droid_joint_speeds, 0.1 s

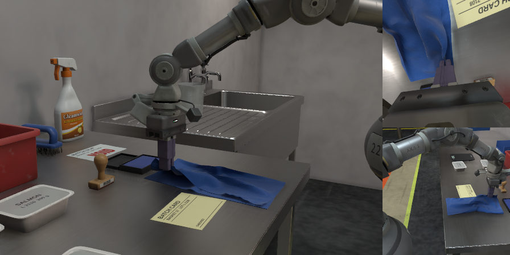R joints 6 74 -17 52 20 56 29, 668 -154 44, 0 0 -100, 78 63 0, 3. Torso joints 271. Camera 904 722 340, -31 -92 -22, -95 32 1

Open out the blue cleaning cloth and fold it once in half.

[0.07, 0.27, 0.02, -0.37, -0.02, 0.10, -0.03, 0.99, 0.000]
